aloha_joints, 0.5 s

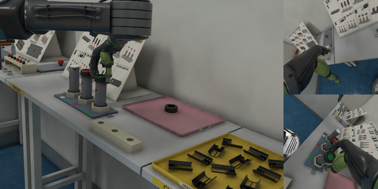R joints 114 81 -119 117 114 -53 -42, 382 -277 127, 0 -1 -100, 38 92 0, 55, tips 15 12 125, 24 82 125, 6 82 125, -10 41 66, -21 39 59. L joints 87 67 -77 140 61 -86 72, 390 216 182, 0 -1 -100, -100 0 0, 96, tips 15 12 123, 21 -106 124, 4 -106 125, -13 -107 122, -28 -104 102. Torso joints 382. Base. Camera -523 -882 422, 85 42 -31, 46 -88 7
[1.512, 1.173, -1.343, 2.443, 1.073, -1.494, 1.261, 1.00, 0.015, 0.012, 0.123, 0.021, -0.106, 0.124, 0.004, -0.106, 0.125, -0.013, -0.107, 0.122, -0.028, -0.104, 0.102, 1.984, 1.407, -2.085, 2.041, 1.990, -0.924, -0.725, 0.58, 0.015, 0.012, 0.125, 0.024, 0.082, 0.125, 0.006, 0.082, 0.125, -0.010, 0.041, 0.066, -0.021, 0.039, 0.059, 0.382, 0.000, 0.000, 0.000]

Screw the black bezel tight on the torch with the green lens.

[1.512, 1.173, -1.343, 2.443, 1.074, -1.494, 1.261, 1.00, 0.015, 0.012, 0.123, 0.021, -0.106, 0.124, 0.004, -0.106, 0.125, -0.013, -0.107, 0.122, -0.028, -0.104, 0.102, 1.801, 1.081, -1.938, 1.686, 2.305, -1.471, -1.733, 0.55, 0.015, 0.015, 0.125, 0.024, 0.078, 0.125, 0.006, 0.078, 0.125, -0.010, 0.040, 0.065, -0.021, 0.039, 0.059, 0.382, 0.000, 0.000, 0.000]
